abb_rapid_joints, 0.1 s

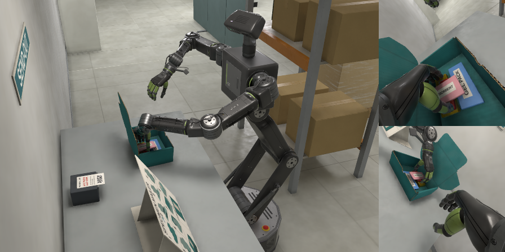R joints 90 81 -93 135 54 -48 37, 426 -242 172, 24 0 -97, 85 49 21, 46, tips 15 16 124, 21 77 126, 4 77 126, -13 77 122, -28 80 110. L joints 71 14 -74 55 99 -63 -55, 573 -4 49, 0 -2 -100, -8 100 -2, 74, tips 15 0 124, 21 -89 126, 4 -89 125, -12 -89 121, -28 -91 109. Torso joints 460. Base. Camera 905 1532 1119, -30 -80 -53, -94 35 -1
T_ROB_R: MoveAbsJ [89.7,81.1,-93.3,135.5,54.4,-47.8,36.5], vmax, fine, tool0;
T_ROB_R: g_MoveTo 45.7;
T_ROB_R: Set_thumb [14.9,16.4,124.2];
T_ROB_R: Set_index [20.9,77.0,125.7];
T_ROB_R: Set_middle [4.1,77.2,125.6];
T_ROB_R: Set_ring [-12.6,77.3,121.9];
T_ROB_R: Set_little [-27.6,79.5,109.7];
T_ROB_L: MoveAbsJ [70.9,13.6,-74.0,54.6,98.9,-63.2,-54.8], vmax, fine, tool0;
T_ROB_L: g_MoveTo 74.4;
T_ROB_L: Set_thumb [14.9,0.1,124.4];
T_ROB_L: Set_index [20.9,-89.3,125.7];
T_ROB_L: Set_middle [4.2,-89.1,125.2];
T_ROB_L: Set_ring [-12.2,-89.1,121.1];
T_ROB_L: Set_little [-27.9,-90.5,108.8];
Set_torso [459.6];
Set_base [0.0,0.0,0.0];

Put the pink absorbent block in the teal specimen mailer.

T_ROB_R: g_MoveTo 46.0;
T_ROB_R: Set_thumb [14.8,16.4,124.8];
T_ROB_R: Set_index [20.9,77.8,125.7];
T_ROB_R: Set_middle [4.1,77.5,125.6];
T_ROB_R: Set_ring [-12.5,78.0,121.7];
T_ROB_R: Set_little [-27.6,79.7,109.7];
T_ROB_L: MoveAbsJ [70.7,13.7,-74.0,54.6,99.0,-63.0,-55.0], vmax, fine, tool0;
T_ROB_L: g_MoveTo 72.9;
T_ROB_L: Set_thumb [14.9,-1.9,124.4];
T_ROB_L: Set_middle [4.2,-89.5,125.1];
T_ROB_L: Set_ring [-12.1,-89.7,120.9];
T_ROB_L: Set_little [-27.6,-90.6,109.3];
Set_base [0.0,-0.1,0.0];
